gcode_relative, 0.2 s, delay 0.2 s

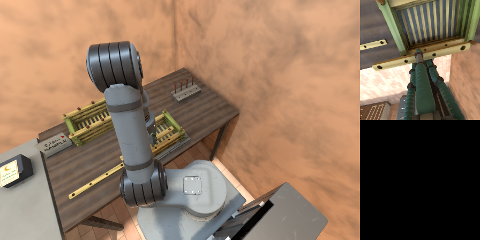R 397 17 157, 0 1 -100, 50 -86 -1, 35. Base. Camera 0 125 860, 48 -35 -80, -59 -80 0

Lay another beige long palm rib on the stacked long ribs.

G91 G1 X0.3 Y-16.5 Z0.0 A0.0 B0.0 C0.0 S0.7
